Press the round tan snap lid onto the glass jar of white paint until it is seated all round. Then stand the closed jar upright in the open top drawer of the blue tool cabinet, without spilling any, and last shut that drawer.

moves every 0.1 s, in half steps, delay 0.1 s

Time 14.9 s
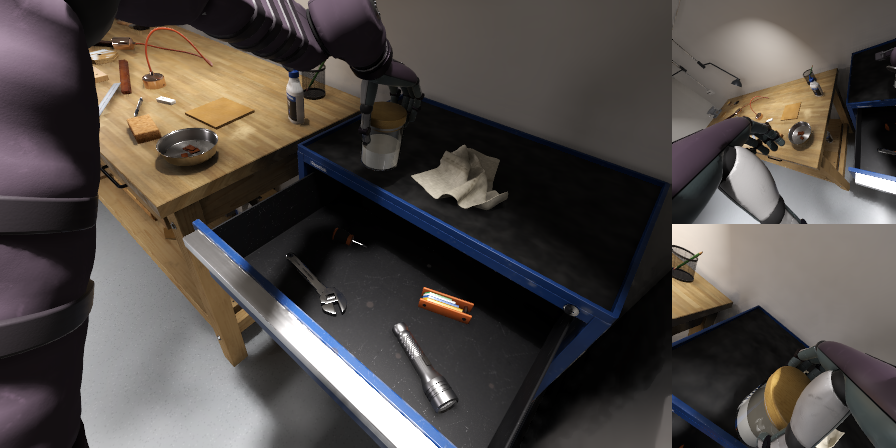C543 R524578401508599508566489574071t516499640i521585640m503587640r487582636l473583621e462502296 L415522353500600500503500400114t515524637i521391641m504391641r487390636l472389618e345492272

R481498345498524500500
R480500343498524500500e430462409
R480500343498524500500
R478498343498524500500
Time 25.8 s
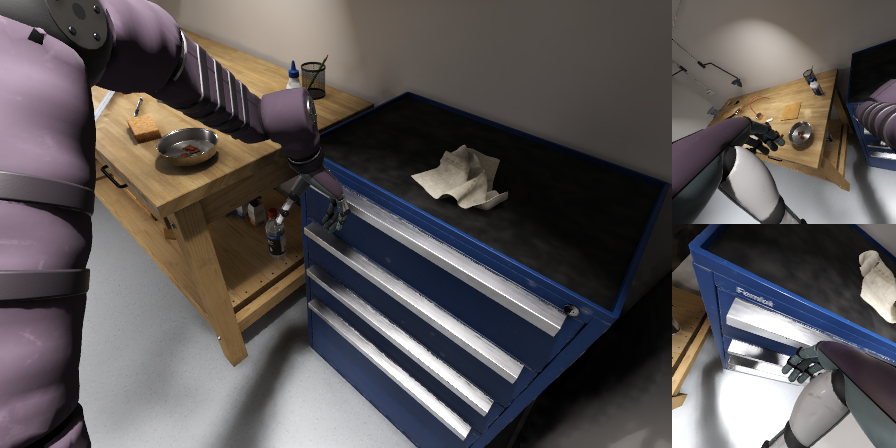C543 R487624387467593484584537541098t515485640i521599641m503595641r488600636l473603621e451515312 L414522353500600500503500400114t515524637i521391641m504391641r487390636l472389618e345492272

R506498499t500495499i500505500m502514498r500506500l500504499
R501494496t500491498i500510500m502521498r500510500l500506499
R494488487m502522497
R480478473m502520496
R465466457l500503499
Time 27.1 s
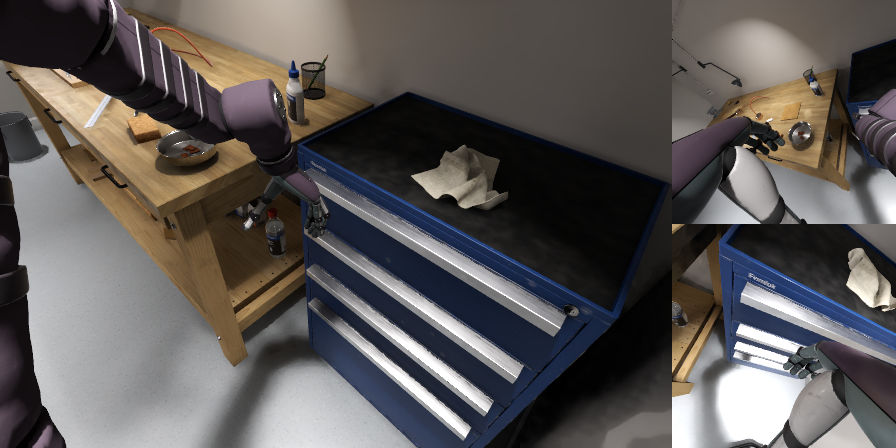C543 R476617375466593484583537541114t515476637i521609641m504610641r488610636l472609619e445504300 L415522353500600500503500400114t515524637i521391641m504391641r487390636l472389618e345492272

hold
hold
hold
hold
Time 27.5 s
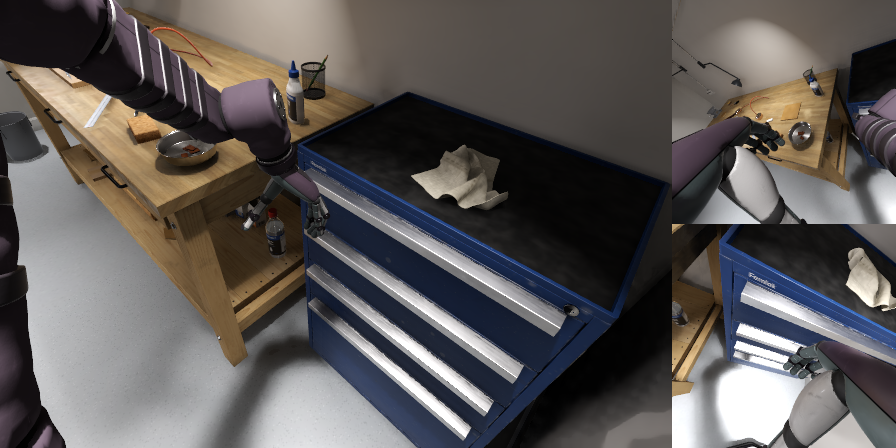C543 R476617374466593483583538541114t515476637i521609641m504610641r488610636l472609619e445504299 L415522353500600500503500400114t515524637i521391641m504391641r487390636l472389618e345492272

hold
hold
hold
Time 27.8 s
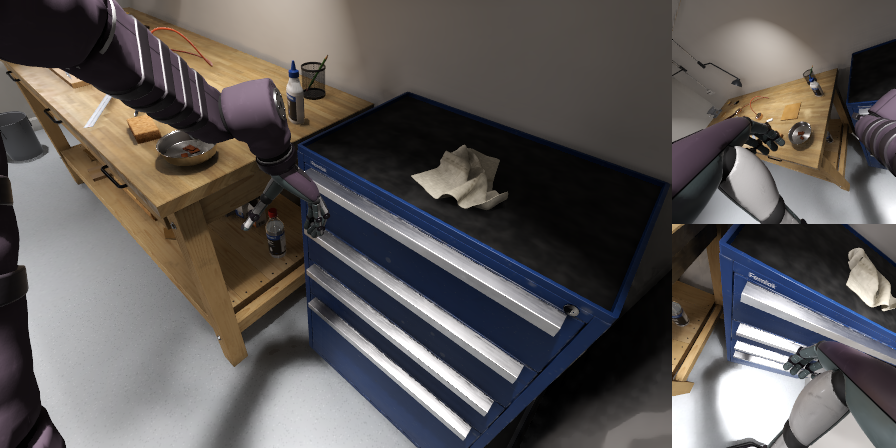C543 R476617374466593483583538541114t515476637i521609641m504610641r488610636l472609619e445504299 L415522353500600500503500400114t515524637i521391641m504391641r487390636l472389618e345492272

hold
hold
hold
hold
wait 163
done
